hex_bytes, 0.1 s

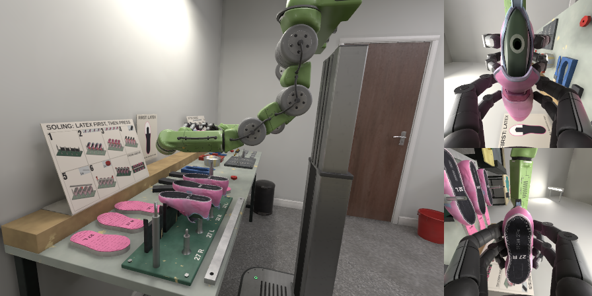R -79 128 978, -36 1 -93, -1 -100 -1, 37, tips 18 -25 147, 18 28 146, -18 31 146, -18 -27 147. L -132 129 989, 24 0 97, 0 100 0, 43, tips 18 26 146, 18 -32 146, -18 -34 146, -18 34 146. Base. Camera 1219, 1 18 98, 100 -5 0

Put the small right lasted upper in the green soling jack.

800800800800800800B3480081F7FB8007E27FC8007EC801800800800800800800800800800C70800800800800800800800800800800800800800800800
